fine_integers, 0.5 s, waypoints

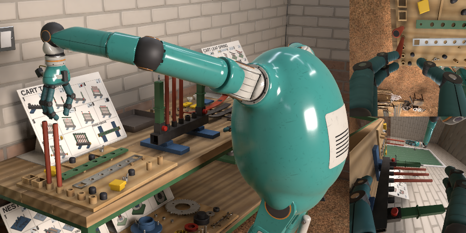R 287 -174 961, 23 95 21, -23 -15 96, 126, tips 0 -75 146, 12 74 147, -12 74 147. L 436 599 1114, 0 -1 -100, 1 -100 1, 31, tips 0 25 146, 12 -24 147, -12 -24 147. Base. Camera -721 1568 1523, 58 -77 -28, -80 -60 -1
28718,-17365,96055,437,17913,21631,12610,0,-7495,14555,1151,7367,14672,-1152,7368,14672,43633,59853,111383,31314,211,-47,3122,0,2475,14563,1151,-2352,14658,-1152,-2362,14695,0,0,0

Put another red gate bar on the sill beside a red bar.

28723,-17378,96156,403,17888,21634,12610,0,-7487,14560,1151,7360,14675,-1151,7360,14675,43528,61796,110334,31402,301,22,3122,0,2484,14560,1152,-2356,14652,-1152,-2372,14690,-6,-2,0
